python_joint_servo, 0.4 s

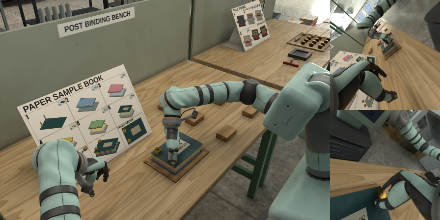R joints 105 40 -71 81 152 -90 -40, 522 18 60, 0 0 -100, -59 81 0, 18, tips 12 18 105, 13 61 106, 6 36 62. L joints 78 81 -38 91 147 -96 -15, 565 286 128, 0 0 -100, -26 97 0, 29, tips 12 -11 105, 13 -67 105, 5 -37 62. Torso joints 104. Base. Camera 98 558 711, 54 -63 -55, -75 -66 1
right.servo_j([1.839, 0.703, -1.245, 1.405, 2.653, -1.573, -0.700])
right.gripper.move(0.018)
right.move_thumb(0.012, 0.018, 0.105)
right.move_index(0.013, 0.061, 0.106)
right.move_middle(0.006, 0.036, 0.062)
left.servo_j([1.366, 1.419, -0.660, 1.586, 2.571, -1.677, -0.270])
left.gripper.move(0.029)
left.move_thumb(0.012, -0.011, 0.105)
left.move_index(0.013, -0.067, 0.105)
left.move_middle(0.005, -0.037, 0.062)
torso.move(0.104)
base.move(0.000, 0.000, 0.000)

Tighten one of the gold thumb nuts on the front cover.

right.servo_j([1.841, 0.699, -1.247, 1.398, 2.660, -1.585, -0.702])
right.gripper.move(0.011)
right.move_thumb(0.012, 0.023, 0.105)
right.move_index(0.013, 0.055, 0.106)
right.move_middle(0.006, 0.036, 0.063)
left.move_middle(0.005, -0.037, 0.061)
